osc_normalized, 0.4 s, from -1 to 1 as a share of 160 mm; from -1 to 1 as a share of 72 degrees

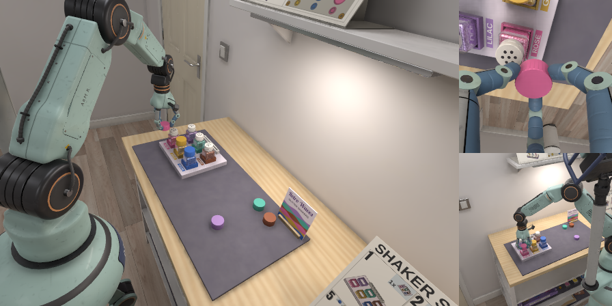R 389 387 137, -1 0 -100, -95 30 0, 36, tips 0 -28 146, 21 12 146, -23 13 146. Base. Camera 89 -485 685, 49 64 -60, 84 -54 10

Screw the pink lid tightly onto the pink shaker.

[0.140, -0.058, 0.018, 0.003, -0.003, 0.454, 0.71, 0.000, 0.000, 0.000, 0.000, 0.000, 0.000, 0.000, 0.000, 0.000, 0.000, 0.000, 0.000]
